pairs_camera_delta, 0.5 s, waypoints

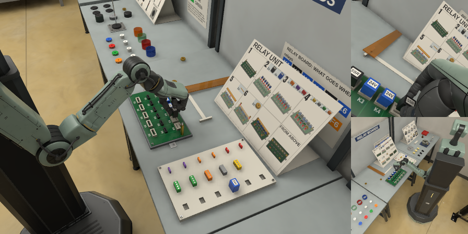R -5 -28 1037, 2 71 71, 94 -25 22, 4, tips 19 40 148, 21 74 150, 8 54 76, -13 52 68. Base. Camera 784, -1 -71 -71

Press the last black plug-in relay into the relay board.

position x=-2 y=+9 z=+10 rotation rx=+0.3 ry=+1.2 rz=-0.7 grip=-4 thumb thumb_x=+4 thumb_y=+31 thumb_z=-14 index index_x=+6 index_y=-32 index_z=-15 middle middle_x=+0 middle_y=-1 middle_z=+0 ring ring_x=+0 ring_y=+0 ring_z=+0
